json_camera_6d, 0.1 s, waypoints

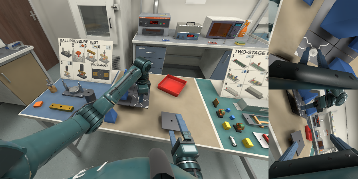R 166 150 439, 1 -64 77, 0 -77 -64, 110. L 34 49 605, -1 74 67, -16 -66 73, 26. Base. Camera 515, 0 -74 -67
{"right": {"position": [0.166, 0.150, 0.439], "rotation": [-1.000, -0.011, 0.006, 0.004, -0.767, -0.642], "gripper": 0.110}, "left": {"position": [0.034, 0.049, 0.605], "rotation": [-0.987, 0.105, -0.123, -0.162, -0.665, 0.729], "gripper": 0.026}, "base": [0.000, 0.000, 0.000]}

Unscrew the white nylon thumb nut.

{"right": {"position": [0.166, 0.149, 0.439], "rotation": [-1.000, -0.004, 0.007, -0.002, -0.766, -0.643], "gripper": 0.110}, "left": {"position": [0.034, 0.047, 0.604], "rotation": [-0.989, 0.094, -0.111, -0.145, -0.667, 0.731], "gripper": 0.022}, "base": [0.001, 0.000, 0.000]}
